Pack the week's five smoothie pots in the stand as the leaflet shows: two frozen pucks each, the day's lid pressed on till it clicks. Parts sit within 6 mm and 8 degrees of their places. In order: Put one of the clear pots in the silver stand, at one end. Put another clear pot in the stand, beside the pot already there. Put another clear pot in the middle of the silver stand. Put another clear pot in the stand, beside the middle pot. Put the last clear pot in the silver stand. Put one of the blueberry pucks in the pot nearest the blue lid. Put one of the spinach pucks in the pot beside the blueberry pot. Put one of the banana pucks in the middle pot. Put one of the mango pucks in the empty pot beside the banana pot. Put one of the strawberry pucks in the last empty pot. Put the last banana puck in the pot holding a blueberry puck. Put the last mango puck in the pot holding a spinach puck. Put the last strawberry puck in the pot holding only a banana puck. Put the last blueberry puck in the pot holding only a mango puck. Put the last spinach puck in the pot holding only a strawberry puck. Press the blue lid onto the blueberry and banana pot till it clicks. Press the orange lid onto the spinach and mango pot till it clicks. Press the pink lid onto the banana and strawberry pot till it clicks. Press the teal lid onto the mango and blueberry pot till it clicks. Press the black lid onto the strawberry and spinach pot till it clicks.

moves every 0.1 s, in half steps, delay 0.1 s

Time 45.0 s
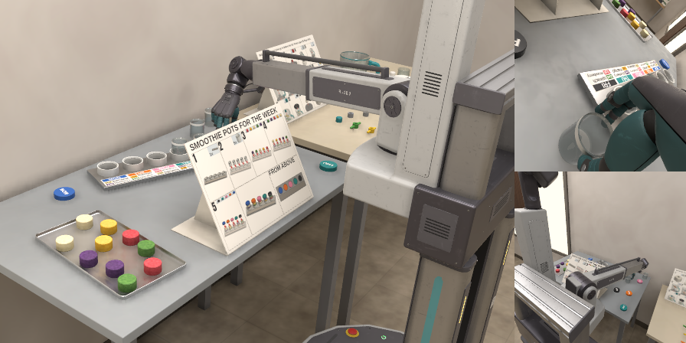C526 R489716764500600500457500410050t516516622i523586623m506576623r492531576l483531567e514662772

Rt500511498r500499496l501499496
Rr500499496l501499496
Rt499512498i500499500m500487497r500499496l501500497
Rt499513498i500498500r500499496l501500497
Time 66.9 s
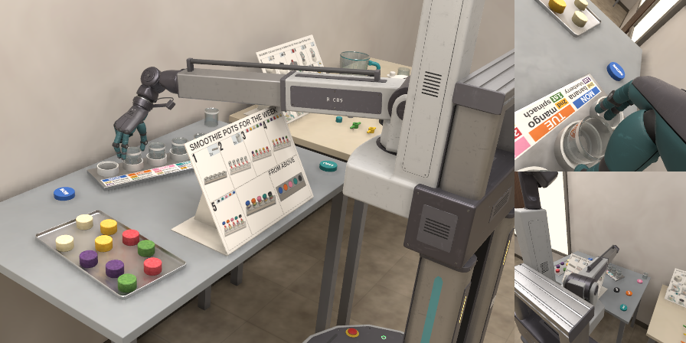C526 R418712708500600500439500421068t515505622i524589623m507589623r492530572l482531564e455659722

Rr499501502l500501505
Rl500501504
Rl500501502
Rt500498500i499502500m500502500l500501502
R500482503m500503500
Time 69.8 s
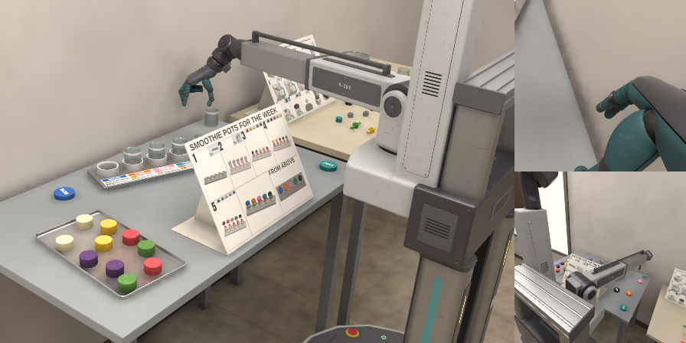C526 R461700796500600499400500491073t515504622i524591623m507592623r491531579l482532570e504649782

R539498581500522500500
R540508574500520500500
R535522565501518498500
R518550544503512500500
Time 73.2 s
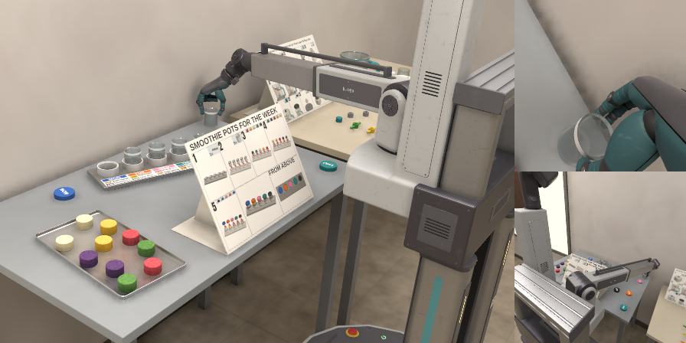C526 R471716817500600500401500510049t515511622i524577623m507573624r491531579l482532570e513663797

Rt500517498i499492500m500495498r501499496l501499496
Rt501518497i499491499m499492497l502499496
Rr500499496l502499496
Rt502519496i499489498m500490497r500499496l502500496
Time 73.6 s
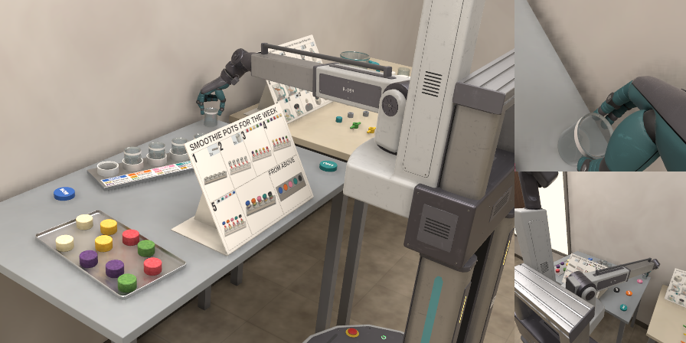C526 R471716817500600500401500510045t515514622i524575623m506573623r492531576l483531567e513663797

Rr500499496l501499496
Rr500499496l501499496
R500490500r500499496l500499496
R501472498
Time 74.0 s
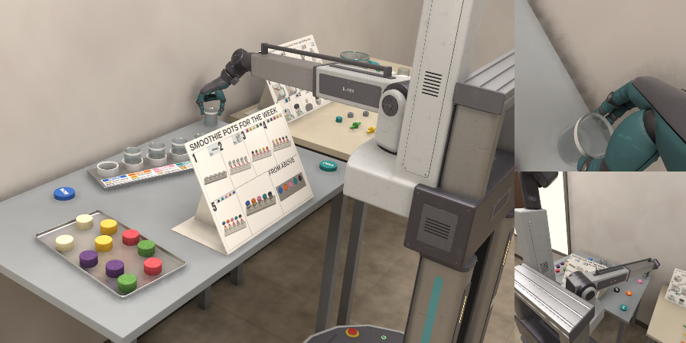C526 R471716817500600500401500510044t515514622i524575623m507573623r492529572l484530562e513663797

R501450498r500499496l500500498
R500432497r500499496l500501498
R497420495
R493418489r500500496l500501498
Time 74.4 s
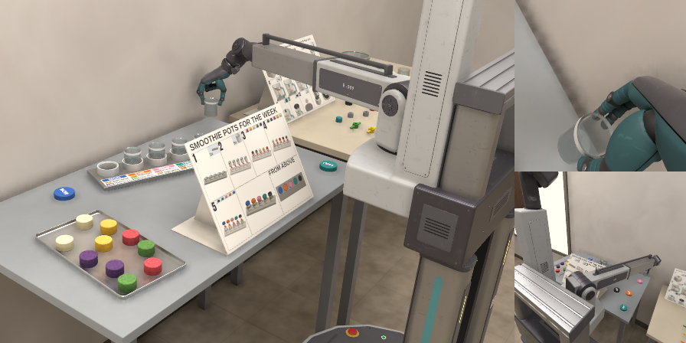C526 R471704816500600500401500510044t515514622i524575623m507573623r492528568l483530558e513654797

R485430477498498499500
R471456453498492499500
R462480433500488500500r500501497
R460492423500488500500
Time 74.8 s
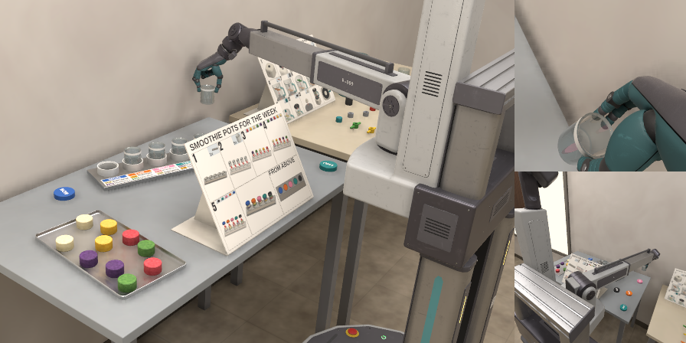C526 R466692808501600500400501507044t515514622i524575623m507573623r492528565l483531556e510642792

R459498424499488502500
R455498426499488502500
R453498428500488500500
R453500428498488499500
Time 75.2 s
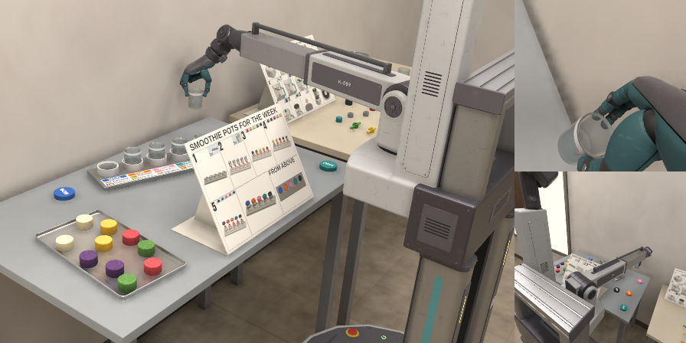C526 R457691792500600500400500498044t515514622i524575623m507573623r492529564l483531556e503641779

R453500428497488500500
R452498427499488502500
R455496426500490500500
R456498428500490500500
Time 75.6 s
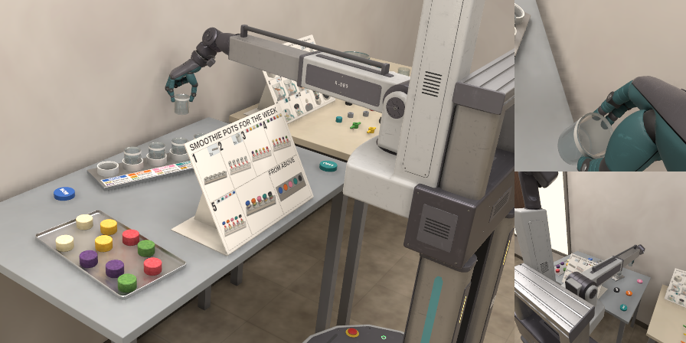C526 R447691776501600500401500489044t515514622i524575623m507573623r492529564l483531556e493640767

R456502425499488502500
R456502425499488502500
R457498426500488500500
R457498426500488500500
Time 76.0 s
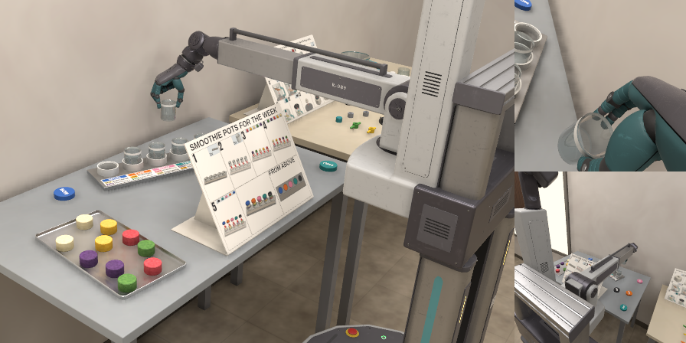C526 R437691759500600500402500480044t515514622i524575623m507573623r492529564l483531556e484641755

R456500428497488500500
R457500426497490500500
R457500426499490502500
R456500425499488502500
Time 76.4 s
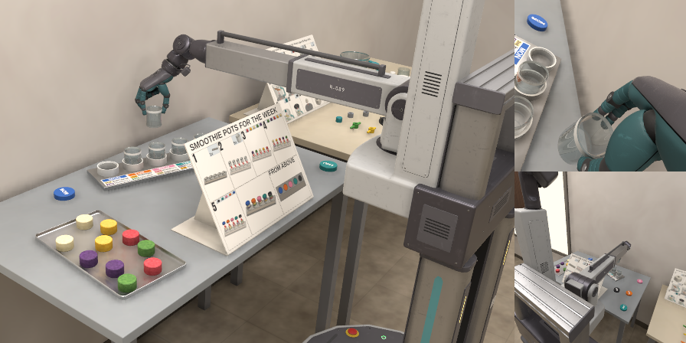C526 R427691742501600500404501472044t515514622i524575623m507573623r492529564l483531556e475640743

R454500423500488500500
R457498423500488500500
R459496427499488502500
R456498430499488502500
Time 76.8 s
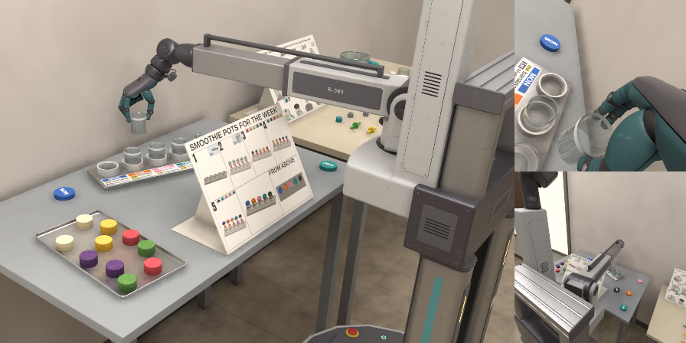C526 R417691725501600500407501463044t515514622i524575623m507573623r492529564l483531556e465640730

R455502432499490502500
R454506431500490500500
R453506428500488500500
R456508425499486502500
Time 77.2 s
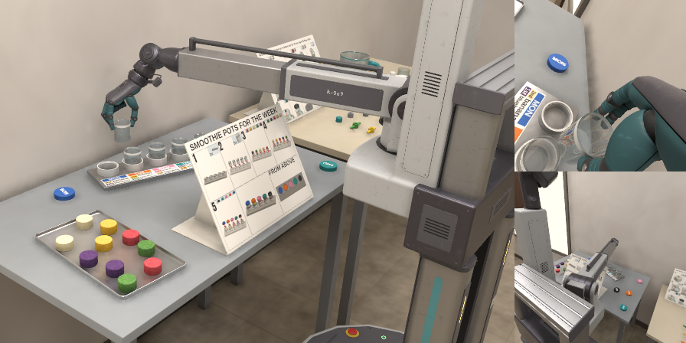C526 R407692710501600500410501456044t515514622i524575623m507573623r492529564l483531556e455641718

R464520434499488502500
R476544454
R488558474
R498548490
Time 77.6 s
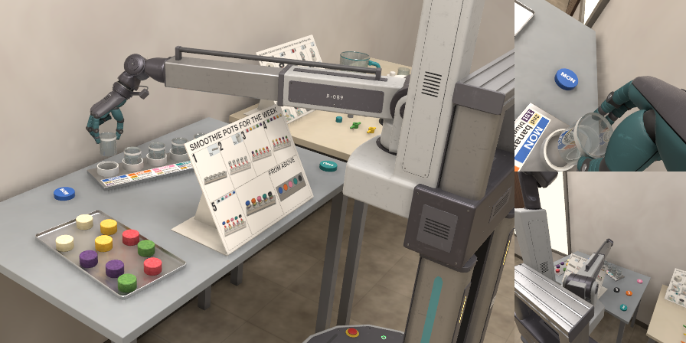C526 R400699697501600500413500450044t515514622i524575623m507573623r492529564l483531556e447646708

R503528497
R504512501
hold
hold
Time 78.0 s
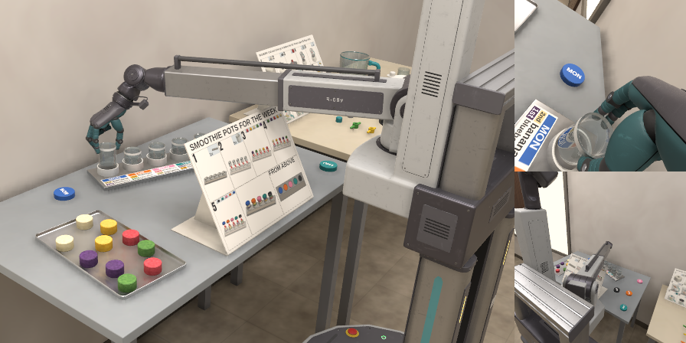C526 R400704696500600500413500450044t515514622i524575623m507573623r492529564l483531556e447652706

hold
hold
hold
R502498504
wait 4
R500504503t503519496i498489498m499491498
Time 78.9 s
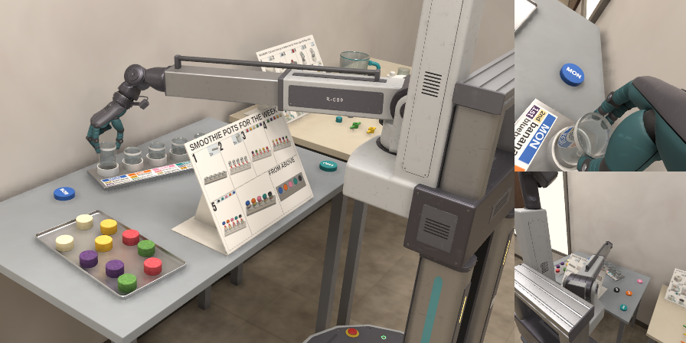C526 R401704696500600500413500450044t515514622i524575623m507573623r492529564l483531556e447652707

R499506502500498500500
R497508503
R497508503
R499508502
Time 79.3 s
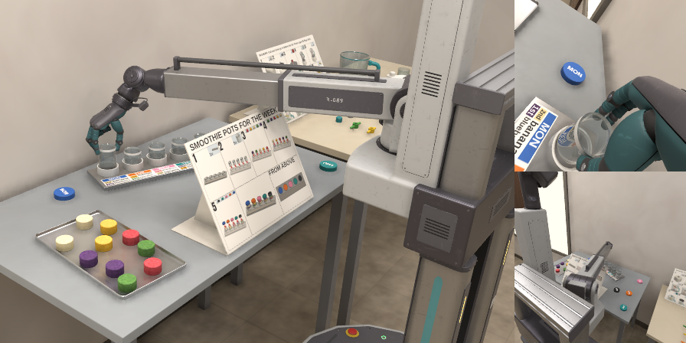C526 R400706697500600500414500449044t516514622i523575623m506572623r492529564l483531556e446653707

R500508503t500518496i499488499
R500510503
R500508503
R502508501
